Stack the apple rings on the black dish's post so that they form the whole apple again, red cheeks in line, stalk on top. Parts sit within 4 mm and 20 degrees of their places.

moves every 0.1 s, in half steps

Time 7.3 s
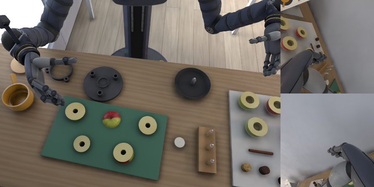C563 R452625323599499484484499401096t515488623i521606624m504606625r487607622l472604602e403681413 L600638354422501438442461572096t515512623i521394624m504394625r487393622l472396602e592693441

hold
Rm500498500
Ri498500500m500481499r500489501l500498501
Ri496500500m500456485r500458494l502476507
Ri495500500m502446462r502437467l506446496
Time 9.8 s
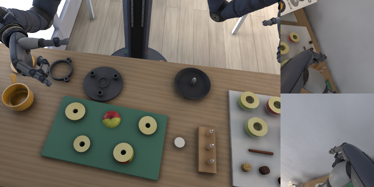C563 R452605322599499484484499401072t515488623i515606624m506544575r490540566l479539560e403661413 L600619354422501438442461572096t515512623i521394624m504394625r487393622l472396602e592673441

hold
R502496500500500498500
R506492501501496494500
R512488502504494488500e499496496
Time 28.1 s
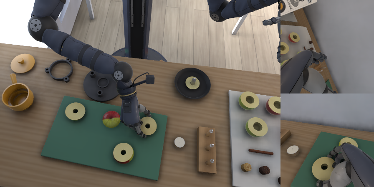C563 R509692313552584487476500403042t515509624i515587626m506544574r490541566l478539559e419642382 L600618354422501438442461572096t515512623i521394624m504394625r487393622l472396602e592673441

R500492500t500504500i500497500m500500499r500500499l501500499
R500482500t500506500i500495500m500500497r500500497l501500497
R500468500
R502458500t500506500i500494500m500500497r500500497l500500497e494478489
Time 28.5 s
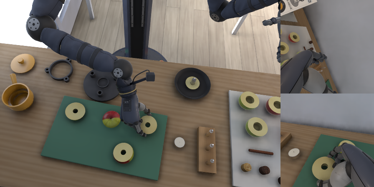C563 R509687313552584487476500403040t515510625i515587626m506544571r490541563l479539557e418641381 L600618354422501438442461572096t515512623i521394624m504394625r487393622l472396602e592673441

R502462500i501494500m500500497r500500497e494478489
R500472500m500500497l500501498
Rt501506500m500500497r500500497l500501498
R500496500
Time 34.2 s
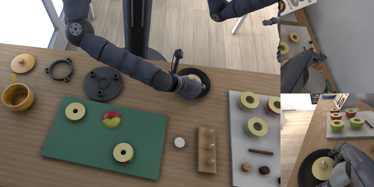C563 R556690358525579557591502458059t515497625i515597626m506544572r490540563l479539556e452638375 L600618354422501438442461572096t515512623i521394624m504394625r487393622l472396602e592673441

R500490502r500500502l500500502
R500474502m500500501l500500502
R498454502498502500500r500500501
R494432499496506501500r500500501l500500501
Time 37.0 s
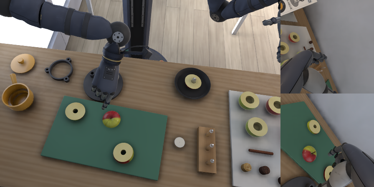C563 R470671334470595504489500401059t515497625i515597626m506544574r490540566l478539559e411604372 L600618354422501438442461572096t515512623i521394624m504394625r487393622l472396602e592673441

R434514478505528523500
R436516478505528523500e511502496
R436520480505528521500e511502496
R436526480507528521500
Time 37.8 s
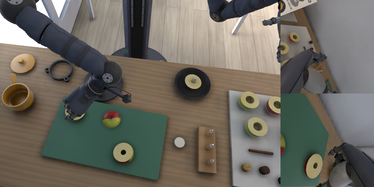C563 R443682326449581530450501413059t515497625i515597626m506544574r490540566l478539559e416610370 L600618354422501438442461572096t515512623i521394624m504394625r487393622l472396602e592673441

R486518496501506506500
hold
hold
R500500500500500500500
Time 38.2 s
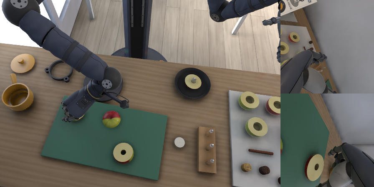C563 R442684326448579532448500415059t515497625i515597626m506544574r490540566l478539559e418611370 L600618354422501438442461572096t515512623i521394624m504394625r487393622l472396602e592673441

hold
hold
R500516500
R500530500
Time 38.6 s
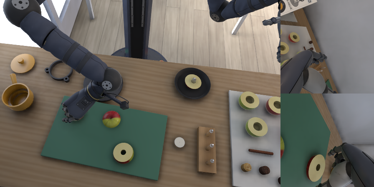C563 R442686326448579532447500415059t515497625i515597626m506544574r490540566l478539559e418612370 L600618354422501438442461572096t515512623i521394624m504394625r487393622l472396602e592673441

R500532500
R500526500
R500518500e506502499
R500512500
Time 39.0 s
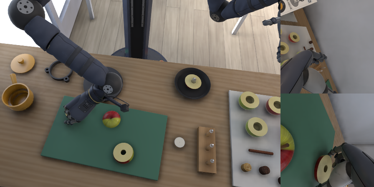C563 R442692326448579532448500415059t515497625i515597626m506544574r490540566l478539559e420615370 L600618354422501438442461572096t515512623i521394624m504394625r487393622l472396602e592673441

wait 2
R500500500
hold
Rt500503500i500497500
Rt500504500i500496500
R500502500i500496500
Rt500503500i500496500
Rt500504500i500496500
R500500500
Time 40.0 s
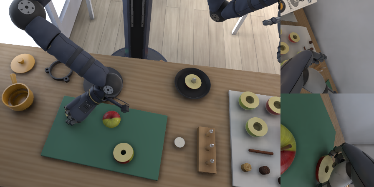C563 R442692326448579532448500415051t514501625i515591626m506544574r490540566l478539559e420615370 L600618354422501438442461572096t515512623i521394624m504394625r487393622l472396602e592673441

Rt500504500i500496500
Rt501503500
Rt501504500i500496500
Rt501502500i501498500
Rt501507500i501494500m500500497r500500497l501501498
hold
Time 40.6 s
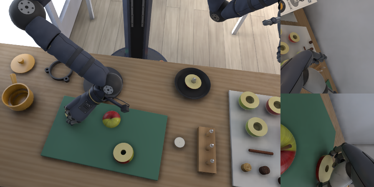C563 R442692326448579532448500415047t514504624i515588625m506544573r490540565l479539559e420615370 L600618354422501438442461572096t515512623i521394624m504394625r487393622l472396602e592673441

R500500500t501508500i501492500m500500497r500500497l501501497
R500492500m500500497r500500497
R500480500t501508500i500492500m500500497r500500497l500500498
R498468500t500508500m500500497r500500497l500500498
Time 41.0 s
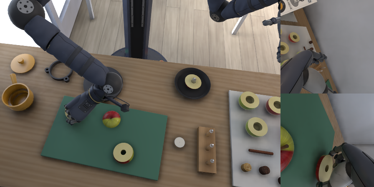C563 R442690326448579532448500415046t515505624i515587625m506544569r490540561l479540555e420614370 L600618354422501438442461572096t515512623i521394624m504394625r487393622l472396602e592673441

R498460502
R500462502m500500497r500501498l500501498
R500472500
R498486500
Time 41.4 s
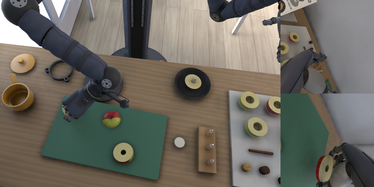C563 R442683326448579532448500415045t515505624i515587625m506544565r490541559l478541553e417610370 L600618354422501438442461572096t515512623i521394624m504394625r487393622l472396602e592673441

Rm500501499r500501499
hold
hold
R517488507500484500500
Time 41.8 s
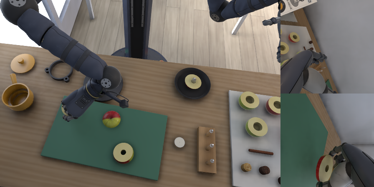C563 R442682326447579531449500414046t515505624i515587625m506545564r490542558l478541553e417610370 L600618354422501438442461572096t515512623i521394624m504394625r487393622l472396602e592673441

R532478513500470498500
R538476514500464498500e494474499
R538478514500464500500
R538480514500464500500
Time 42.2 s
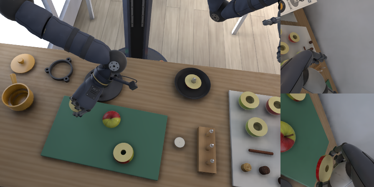C563 R450677328441579516474500403046t515505624i515587625m506545564r490542558l478541553e416605370 L600618354422501438442461572096t515512623i521394624m504394625r487393622l472396602e592673441

R538482516500464498500
R538484516500464498500
R536484515500464498500
R538486516500464498500e494480501
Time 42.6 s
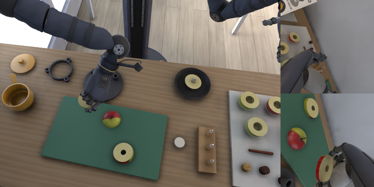C563 R458673331440580499502500400046t515505624i515587625m506545564r490542558l478541553e414602370 L600618354422501438442461572096t515512623i521394624m504394625r487393622l472396602e592673441

R538488516500464498500e500480500
R540490514500464498500
R540492514500464498500
R540494516500464500500
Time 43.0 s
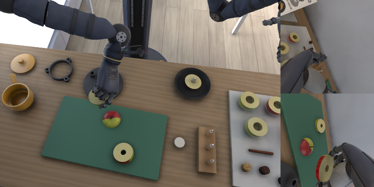C563 R468671333443581482530500405046t515505624i515587625m506545564r490542558l478541553e414599370 L600618354422501438442461572096t515512623i521394624m504394625r487393622l472396602e592673441

R540494516500464500500
R540494516502462498500
R538496514502464498500t499508500i501492500r500501499l500500499e498488502
R538496514500464498500e496486501
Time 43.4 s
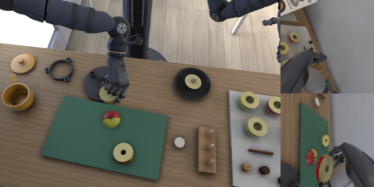C563 R477670336451581468556501417046t514505624i515587625m506545564r490542558l478541552e414597371 L600618354422501438442461572096t515512623i521394624m504394625r487393622l472396602e592673441

R538496514500464498500e498488502
R538498516500464498500
R540498516502464498500
R538498516502464500500
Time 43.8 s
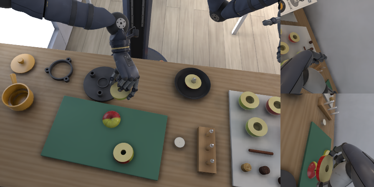C563 R486670339462582456576501436046t514505624i515587625m506545564r490542557l478541552e413595371 L600618354422501438442461572096t515512623i521394624m504394625r487393622l472396602e592673441

R538500514500462500500
R536502513500462498500e500490502
R536502513502464498500
R538500514502464498500
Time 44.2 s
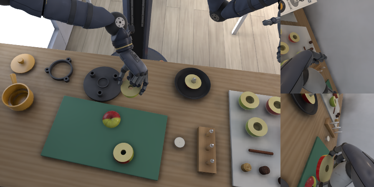C563 R496670342476582448592501460046t514505624i515587625m506545564r490542557l478541552e413593371 L600618354422501438442461572096t515512623i521394624m504394625r487393622l472396602e592673441

R536498515502464498500
R536498513500464498500
R537500511500464500500
R536500513502464500500
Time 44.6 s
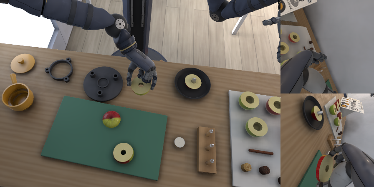C563 R505670344491582444599502487046t514505624i515587625m506545564r490542557l478541552e414591371 L599618354422501438442461572096t515512623i521394624m504394625r487393622l472396602e592673441

R538498514502464498500t501508500e517478496
R539498512502462500500
R539498512502462500500
R537500511500464500500
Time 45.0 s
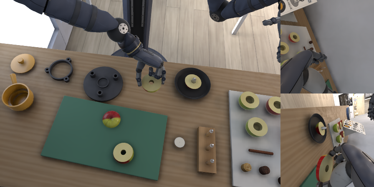C563 R514670347507583444599502516046t514505624i515587625m506545564r490542557l478541552e419585370 L600618354422501438442461572096t515512623i521394624m504394625r487393622l472396602e592673441

R537500511500464500500
R537500511502464500500
R539498512502464500500
R539498512502464500500
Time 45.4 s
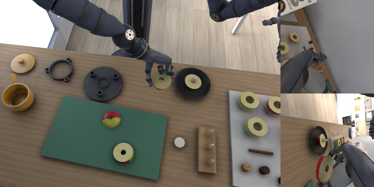C563 R523670350522583449591502542046t514505624i515587625m506545564r490542557l478541552e428579368 L600618354422501438442461572096t515512623i521394624m504394625r487393622l472396602e592673441

R539498512502464500500
R539500512502464500500
R537502511502464500500
R539502510500464500500
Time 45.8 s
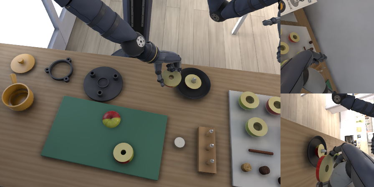C563 R532670353535584458575502566046t514505624i515587625m506545564r490542557l478541552e442573368 L600618354422501438442461572096t515512623i521394624m504394625r487393622l472396602e592673441

R541504510500464500500e553504500
R539506510500464500500e545516497
R537508510502464500500e541528494
R537508510502464500500e535536493
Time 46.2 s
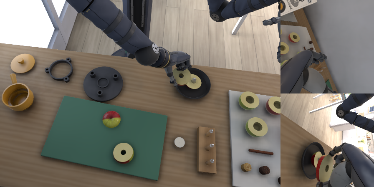C563 R542672355545584470554501584046t514505624i515587625m506545564r490542557l478541552e452576368 L600618354422501438442461572096t515512623i521394624m504394625r487393622l472396602e592673441

R539510510500464502500e531542494
R541510510500464502500e537548495
R539512508500464500500e537552497
R537514508500464500500e540558500
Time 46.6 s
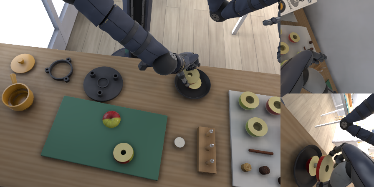C563 R551674358551584484528502596046t514505624i515587625m506545564r490542557l478541552e460587367 L600618354422501438442461572096t515512623i521394624m504394625r487393622l472396602e592673441

R535518507500464500500e542564504
R529520506500472500500e538560506
R521518505500482500500t502508500i500493500e527544506 Le500500502
Re516522502
